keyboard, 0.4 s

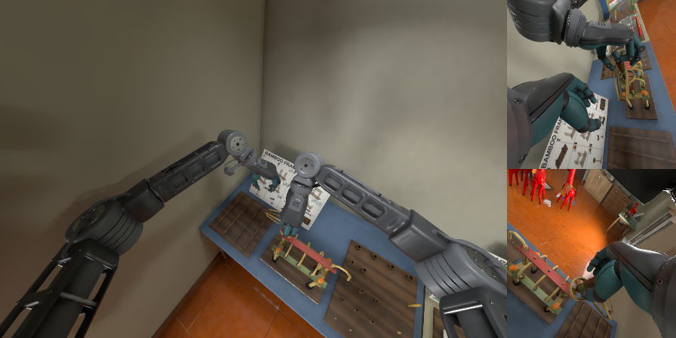R 128 554 226, -1 100 4, -41 3 -91, 40, tips 15 19 125, 24 74 126, 6 73 126, -10 40 63. L 40 524 357, 0 100 0, -99 0 10, 34, tips 15 -22 124, 24 -72 126, 7 -72 125, -10 -40 66. Base. Camera 926, 0 76 65, 100 0 0

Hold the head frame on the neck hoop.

R> r5 x1
